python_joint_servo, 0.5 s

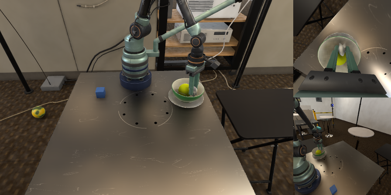R joints -53 12 133 29 -169, 198 264 76, 5 7 -100, 67 -74 -2, 23. Camera 831 25 570, -77 3 -64, 4 100 0
arm.servo_j([-0.927, 0.209, 2.328, 0.513, -2.950])
arm.gripper.move(0.023)

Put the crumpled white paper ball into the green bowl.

arm.servo_j([-0.925, 0.218, 2.327, 0.503, -2.953])
arm.gripper.move(0.034)
